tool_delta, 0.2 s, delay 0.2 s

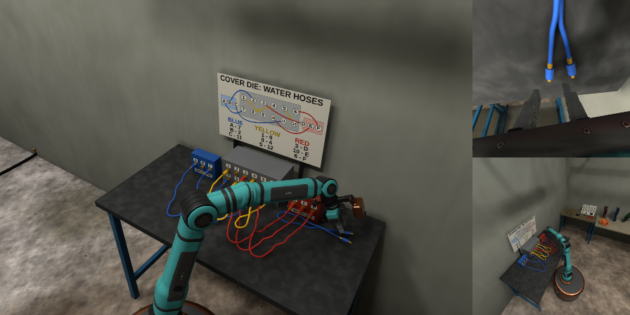R 463 1138 1111, 43 88 -17, 38 0 93, 36. Base. Camera 1220, 0 57 82, 100 0 0

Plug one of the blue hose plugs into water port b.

R506499515502499502500 B500500500
